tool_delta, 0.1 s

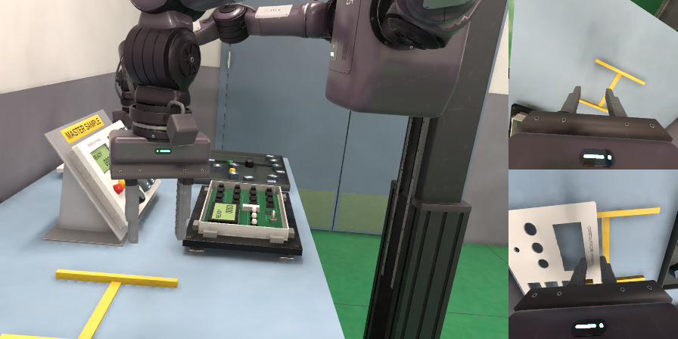R -323 330 1251, 6 100 -1, 100 -6 2, 25. L -99 228 494, 0 100 0, -94 0 -35, 46. Base. Camera 378, 3 27 96, 100 -9 0

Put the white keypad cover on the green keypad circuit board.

R502509467500499496476 L500499500 B500500500
